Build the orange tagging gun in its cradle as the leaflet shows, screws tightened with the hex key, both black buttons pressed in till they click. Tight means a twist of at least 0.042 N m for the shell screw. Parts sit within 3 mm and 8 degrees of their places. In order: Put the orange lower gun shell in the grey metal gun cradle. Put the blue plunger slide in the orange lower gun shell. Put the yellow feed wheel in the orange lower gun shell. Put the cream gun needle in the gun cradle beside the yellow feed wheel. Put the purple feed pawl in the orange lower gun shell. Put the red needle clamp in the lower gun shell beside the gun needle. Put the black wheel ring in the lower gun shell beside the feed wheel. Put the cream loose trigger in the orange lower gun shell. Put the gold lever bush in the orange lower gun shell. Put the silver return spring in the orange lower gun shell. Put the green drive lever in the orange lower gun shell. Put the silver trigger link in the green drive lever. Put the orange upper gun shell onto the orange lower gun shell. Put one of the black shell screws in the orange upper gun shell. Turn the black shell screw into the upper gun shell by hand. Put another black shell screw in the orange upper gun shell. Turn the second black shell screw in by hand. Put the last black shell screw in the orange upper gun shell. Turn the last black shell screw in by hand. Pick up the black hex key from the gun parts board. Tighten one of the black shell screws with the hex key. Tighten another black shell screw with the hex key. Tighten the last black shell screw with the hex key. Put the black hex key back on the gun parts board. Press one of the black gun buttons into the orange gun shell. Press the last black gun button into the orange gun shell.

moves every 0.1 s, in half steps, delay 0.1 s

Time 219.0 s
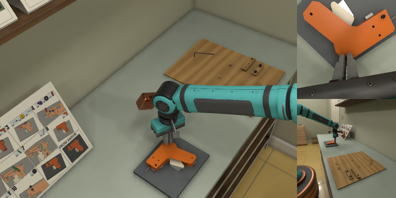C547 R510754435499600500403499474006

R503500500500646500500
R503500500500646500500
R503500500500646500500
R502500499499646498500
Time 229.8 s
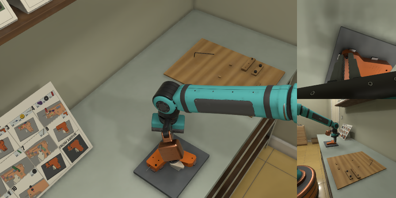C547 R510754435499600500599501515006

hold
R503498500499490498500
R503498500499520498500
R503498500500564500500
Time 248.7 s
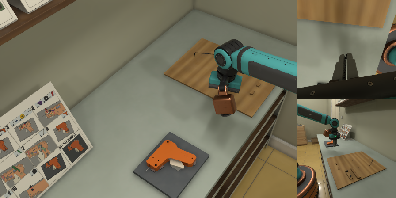C547 R560742466501600501598499480006

R416498354497410500500
R415500353497410500500
R415500353498410501500
R417500356498410501500
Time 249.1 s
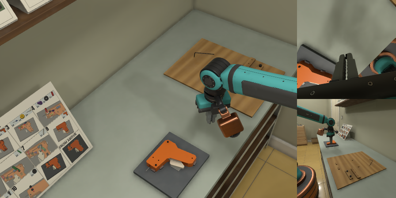C547 R546742442501600501595498531006

R420502362498414501500
R429512377497424500500
R442522398497436500500
R461532431498452501500
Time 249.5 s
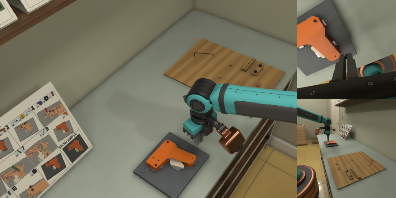C547 R534743422501600501572498570006

R478534461498468501500
R492526484
hold
hold
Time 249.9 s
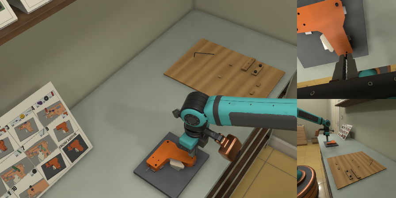C547 R531748417501600501561499579006

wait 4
R504498502
hold
hold
hold
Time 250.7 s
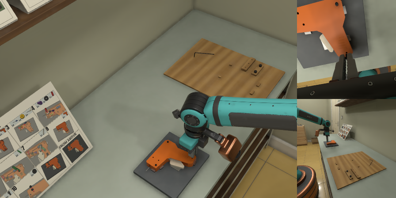C547 R531748417501600501561499579006

hold
R502502499
R502506499
R502508499
R502508499
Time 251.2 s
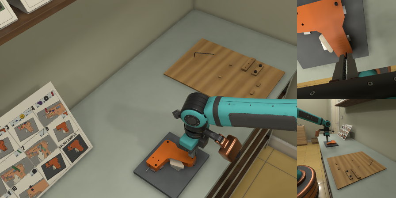C547 R531749417501600501561499579006

R502506499
R502506499
R503504500
R503504500
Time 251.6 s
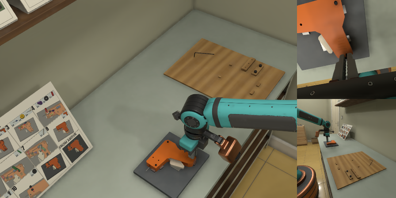C547 R531751417501600501561499579006

hold
R502500499
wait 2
R502502499
R502506499
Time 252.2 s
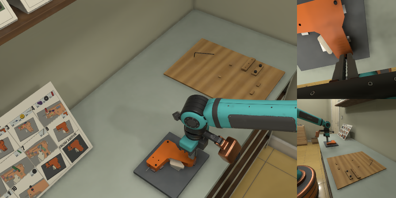C547 R531751417501600501561499579006

R502510499
R502510499
R502508499
R502506499
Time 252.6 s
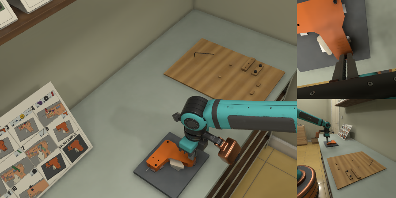C547 R531753417501600501561499579006

R503504500
hold
hold
hold
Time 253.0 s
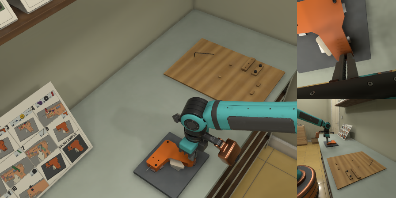C547 R531754417501600501561499579006

R502500499500546500500
R502500499500590500500
R502500499501630502500
R502500499501640502500
R502500499501642502500
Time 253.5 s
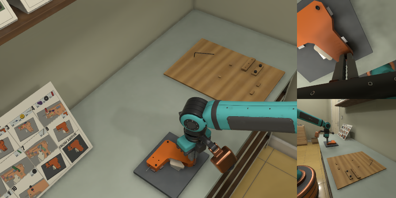C547 R531754417501600501591499541006

R502500499501642502500
R502500499501642502500
R502500499501644502500
R502500499501644502500
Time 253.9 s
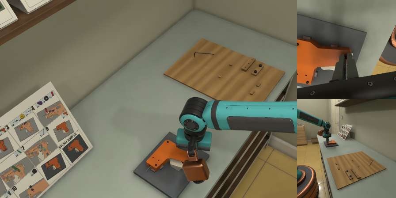C547 R531754417502600501593499462006

R502500499501644502500
R502500499503642503500
R502500499503642503500
R502500499503642503500
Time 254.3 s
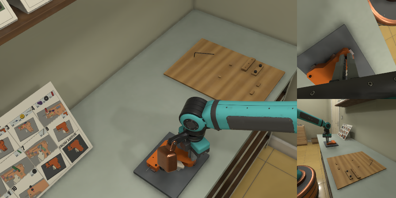C547 R531754417501600500535500406006

R502500499501644502500
R502500499503644500500
R502500499503644500500
R502500499503642500500
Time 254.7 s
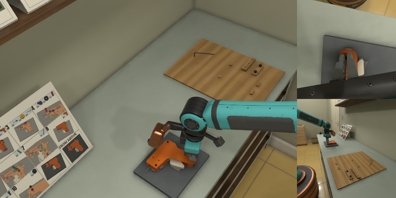C547 R531754417501600500456500410006

R502500499501642502500
R502500499501642502500
R502500499503644500500
R502500499502644499500
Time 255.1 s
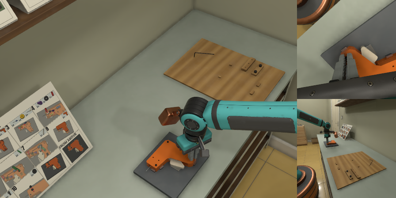C547 R531754417500600500405500470006

R502500499502644499500
R502500499500642500500
R502500499501642502500
R502500499500642500500
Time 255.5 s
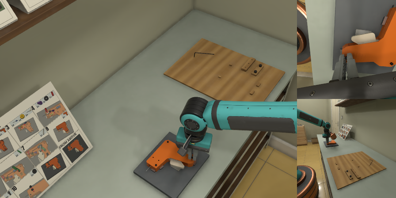C547 R531754417500600500418500558006

R502500499502644499500
R502500499500644500500
R502500499500644500500
R502500499500622500500
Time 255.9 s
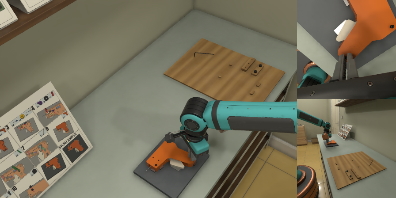C547 R531754417501600501477499597006

R502500499500580500500
hold
hold
hold
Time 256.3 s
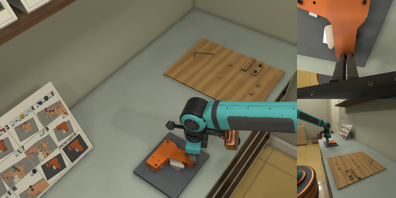C547 R531754417501600501521499598006

hold
R502500499500500500515
R502500499500500500505
hold
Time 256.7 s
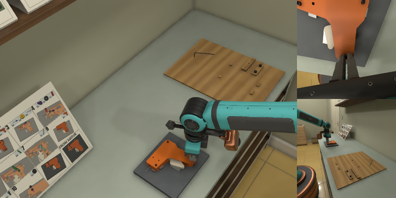C547 R531754417501600500521499598021

hold
R502496499500480500500
R502496499500436500500
R502494499500392500500
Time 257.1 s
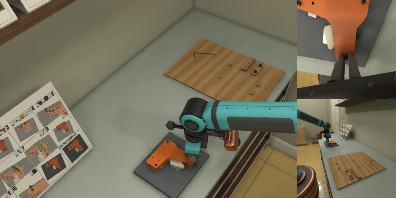C547 R531754417501600500517499599011

R502494499500366500500
R502494499500358500500
R503496500499356498500
R503496500499356498500
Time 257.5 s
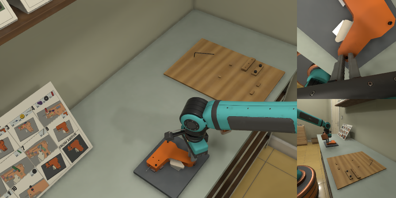C547 R531754417501600501446500584011

R503498500499356498500
R502498499498356501500
R502498499498354501500
R502498499498354501500
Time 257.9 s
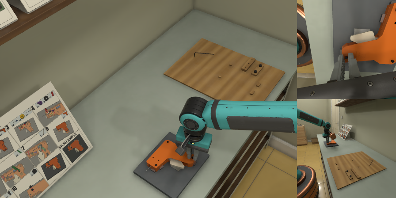C547 R531754417501600500401501517011

R502498499500356500500
R502498499500356500500
R502498499498356501500
R503498500497356500500
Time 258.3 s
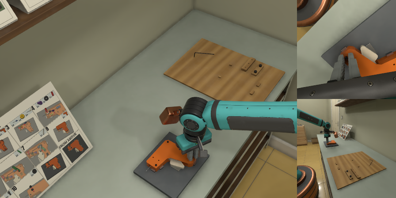C547 R531754417501600501421502438011

R503498500497356500500
R503498500499356498500
R502498499498356501500
R502496499498356501500
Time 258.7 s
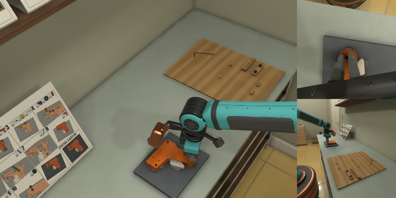C547 R531754417501600501493501400011

R502496499497356500500
R502496499499356498500
R502498499499356498500
R502498499499356498500
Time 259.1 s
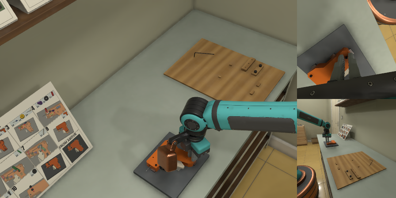C547 R531753417501600501569500427011

R503498500499356498500
R503498500499356498500
R501498502499370498496
R502498499499410498500
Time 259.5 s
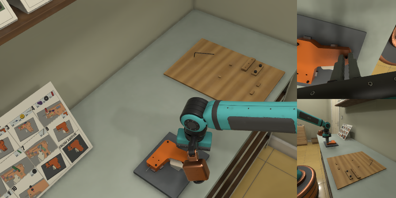C547 R531754417501600501600499502011

hold
hold
R502498499500512500500
R502498499500556500500
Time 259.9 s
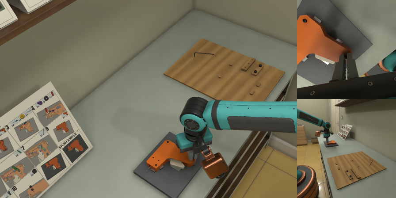C547 R531753417501600501595499530006

R502500499501600502500
R502500499501632502500
R502500499501642502500
R502500499501644502500
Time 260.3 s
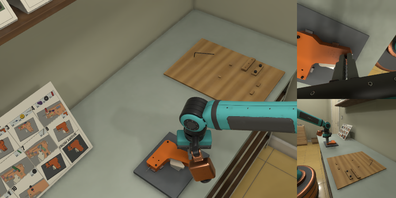C547 R531753417501600501597499477006

R502500499501644502500
R502500499501644502500
R502500499503644503500
R502500499503644503500
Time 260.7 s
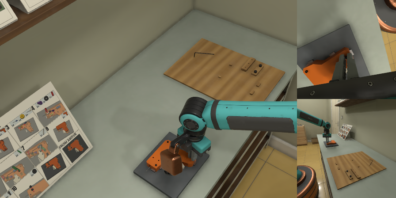C547 R531754417502600500539500408006

R502500499503644503500
R502500499501644502500
R502500499501644502500
R502500499503644500500
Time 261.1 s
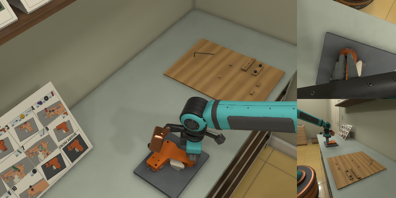C547 R531754417501600500468500405006

R502500499503644500500
R502500499503644500500
R502500499501644502500
R502500499501644502500
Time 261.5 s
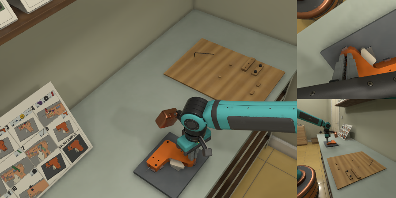C547 R531754417501600500408501460006

R502500499500644500500
R502500499502644499500
R502500499502644499500
R502500499502644499500
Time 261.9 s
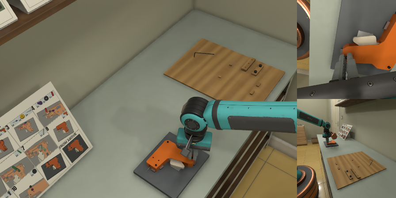C547 R531754417501600500409500540006

R502500499500644500500
R502498499500644500500
R502498499501644502500
R502498499501638502500
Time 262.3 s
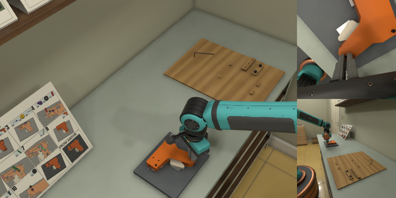C547 R531754417501600501468500595006

R502498499500598500500
R502498499500554500500
hold
hold
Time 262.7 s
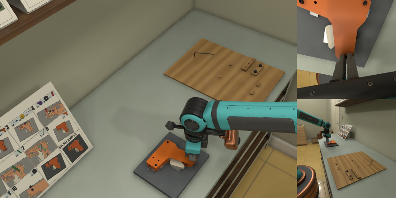C547 R531754417501600501522499598006

hold
hold
R503498500500500500514
R503498500500500500505
hold
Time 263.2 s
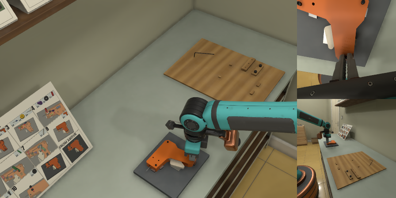C547 R531754417501600501522499598019

hold
R502498499500474500500
R502498499500430500500
R502498499498388501500
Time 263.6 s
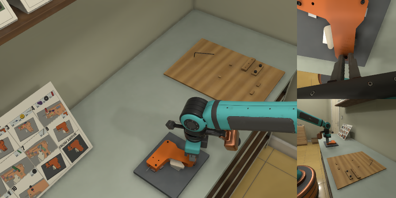C547 R531754417501600501516499599011

R502498499497364500500
R502498499499358498500
R502498499500356500500
R502498499500356500500
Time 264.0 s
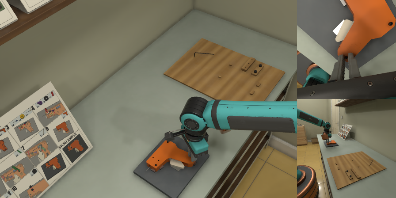C547 R531754417501600500444501583011

R502498499500356500500
R502498499500356500500
R502498499500356500500
R503496500498356501500
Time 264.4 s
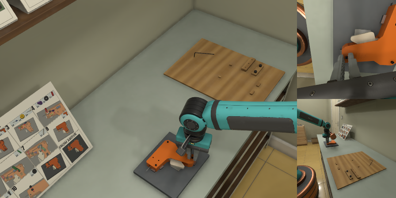C547 R531754417501600501401501515011

R503496500498356501500
R503496500497356500500
R502498499500356500500
R502498499500356500500
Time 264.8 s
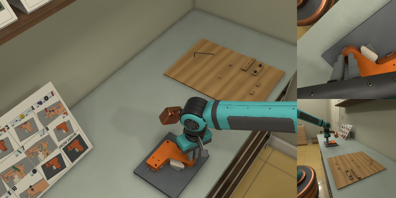C547 R531754417501600500422501437011

R502498499498356501500
R503498500497356500500
R503498500497356500500
R502498499499356498500
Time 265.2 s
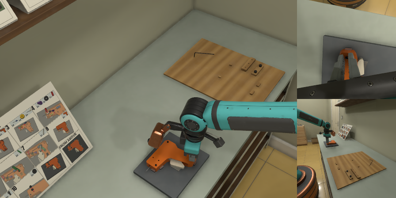C547 R531754417501600501505501400011

R502498499499356498500
R502498499499354498500
R503498500497356500500
R502498499497356500500
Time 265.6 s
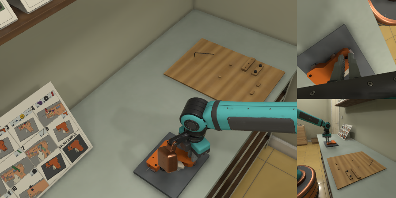C547 R531754417501600501570500429011

R502498499499356498500
R500498500499356498500
R500498500499372498496
R502498499499416498500
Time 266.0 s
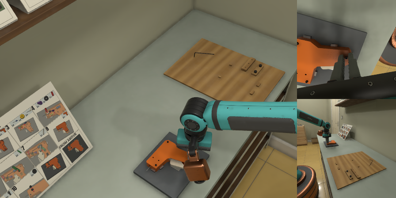C547 R531754417501600500599499513006

R502498499
R502498499500488500500
R502498499500516500497
R502498499501560502500
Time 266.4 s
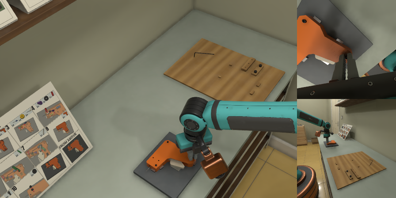C547 R531754417501600500595499530006

R502498499501604502500
R502498499501634502507
R503498500501642502500
R503498500501644502500
